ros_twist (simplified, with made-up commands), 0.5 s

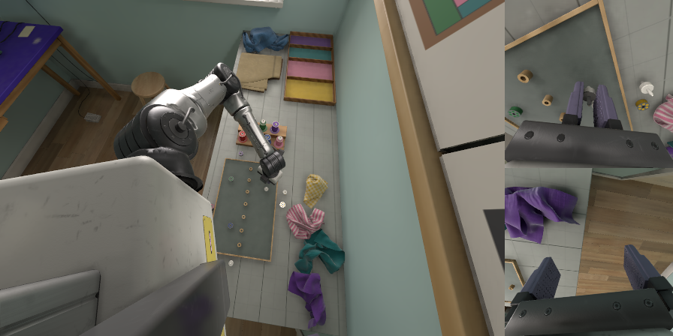R 293 -322 149, 0 0 -100, 0 -100 0, 94. L 292 279 57, 0 0 -100, 62 -78 0, 18. Head 79 69. Camera 171 55 814, 7 35 -93, 98 -20 0

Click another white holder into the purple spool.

right_twist: {linear: {x: 0.000, y: 0.000, z: 0.000}, angular: {x: 0.00, y: 0.00, z: 0.00}}
right_gripper: {position: 0.094}
left_twist: {linear: {x: 0.010, y: 0.026, z: 0.045}, angular: {x: 0.00, y: -0.01, z: -0.16}}
left_gripper: {position: 0.008}
head: {pan: 0.00, tilt: 0.00}
